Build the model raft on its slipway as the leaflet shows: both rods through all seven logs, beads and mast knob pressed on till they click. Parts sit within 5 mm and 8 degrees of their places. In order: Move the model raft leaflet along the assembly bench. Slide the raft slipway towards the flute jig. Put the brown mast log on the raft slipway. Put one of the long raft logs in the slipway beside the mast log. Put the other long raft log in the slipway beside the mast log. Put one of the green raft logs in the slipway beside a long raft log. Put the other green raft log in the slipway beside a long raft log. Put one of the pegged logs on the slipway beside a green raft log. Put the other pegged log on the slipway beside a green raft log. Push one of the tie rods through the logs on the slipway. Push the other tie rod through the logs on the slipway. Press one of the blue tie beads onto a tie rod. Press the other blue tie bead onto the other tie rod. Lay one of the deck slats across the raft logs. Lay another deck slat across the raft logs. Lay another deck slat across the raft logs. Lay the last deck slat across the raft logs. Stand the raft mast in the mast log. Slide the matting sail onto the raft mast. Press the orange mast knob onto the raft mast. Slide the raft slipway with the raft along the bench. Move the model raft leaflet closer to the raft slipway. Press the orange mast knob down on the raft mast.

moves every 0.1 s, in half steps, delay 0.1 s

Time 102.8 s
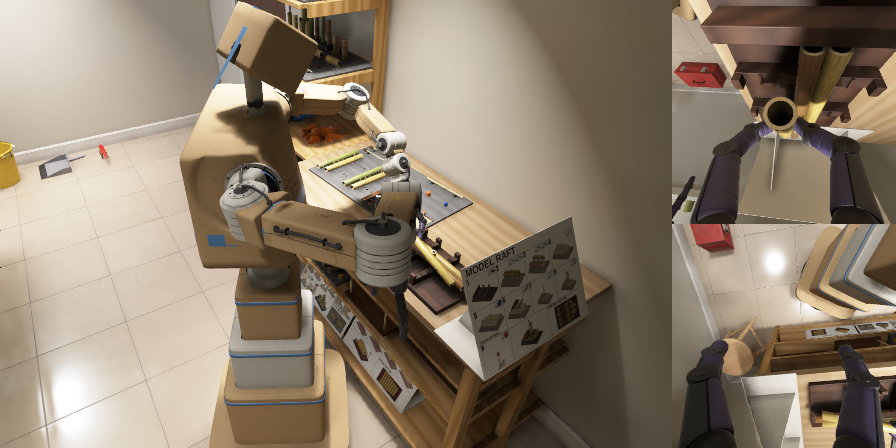C538 R530707431496600496462503592126t500426646i500574647e517623387 L562731528526578443584511554018t500518645i500483646e511650606

L497528501
L497520501
L497510501
L497504501
hold
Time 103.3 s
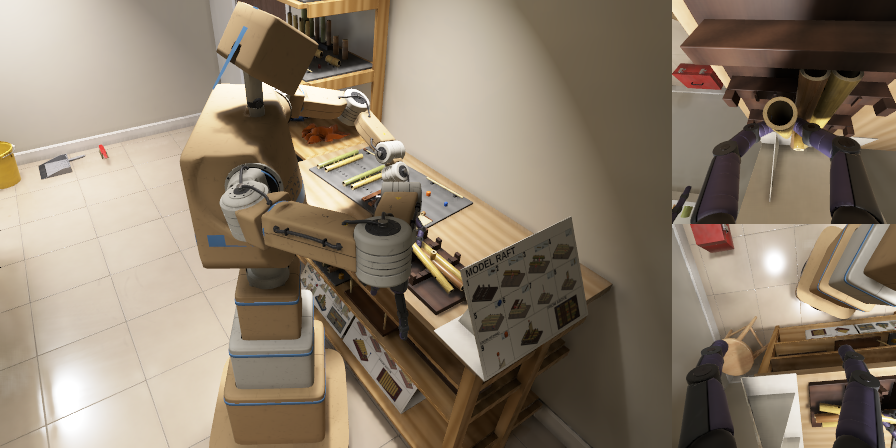C538 R530707431496600496462503592126t500426646i500574647e517623387 L562738528526578443584511554018t500517645i500482646e511654605

hold
Lt500493497i500511496
Lt500501500i500501500
Lt500502500i500498500
Lt500504500i500497500
Lt500505500i500497499
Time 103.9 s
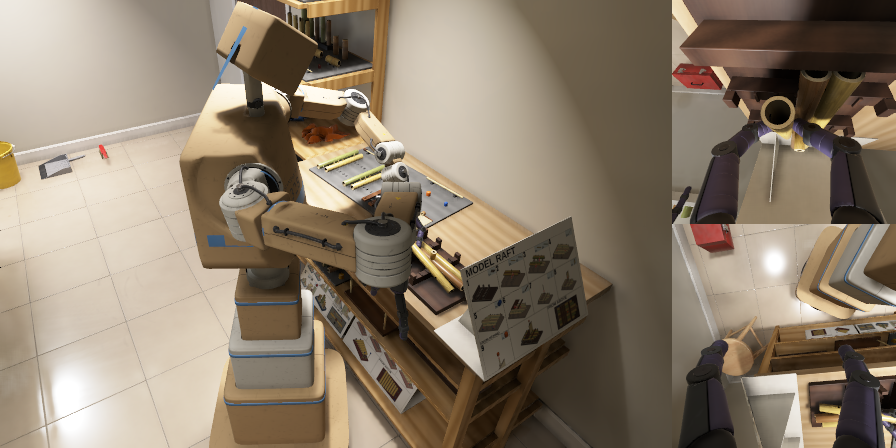C538 R530707431496600496462503592126t500426646i500574647e517623387 L562738528526578443584511554021t500518645i500480647e511654605

hold
hold
Lt500505501i500499500
Lt500505502
Lt500506502
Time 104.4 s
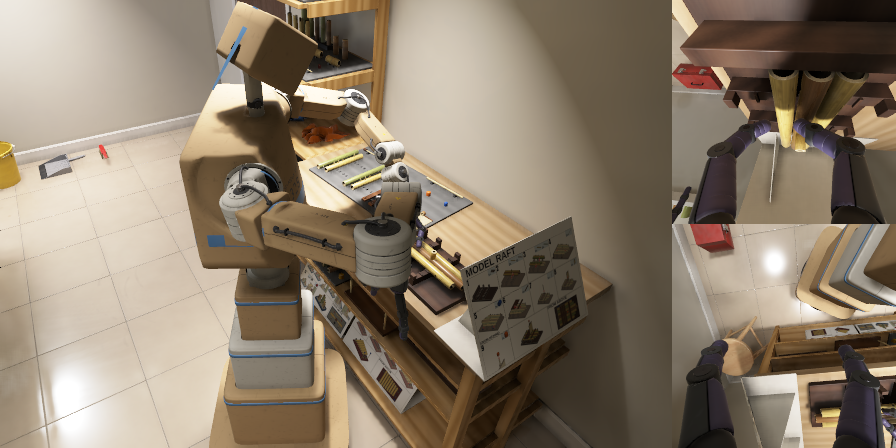C538 R530707431496600496462503592126t500426646i500574647e517623387 L562738528526578443584511554026t500520644i500477646e511654604

hold
Lt500506502
L499492502t500507502
L499480502
L500468500
